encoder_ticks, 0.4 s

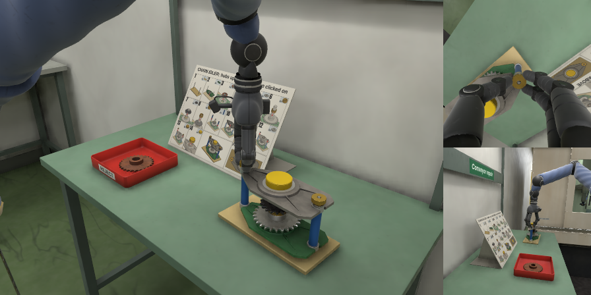R joints 39 128 -52 129 -67 18 99, 294 -718 153, 0 0 -100, 100 9 0, 17, tips 0 -19 176, 15 20 178, -15 20 177. Torso joints 588. Base. Camera -477 -731 562, 90 8 -44, 9 -100 0
2489,3505,1456,3511,1290,2251,3178,17,0,-19,176,15,20,178,-15,20,177,588,0,0,2048

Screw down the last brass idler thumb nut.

2501,3496,1461,3511,1269,2251,3446,2,0,9,162,15,-3,169,-15,-2,169,587,0,0,2048
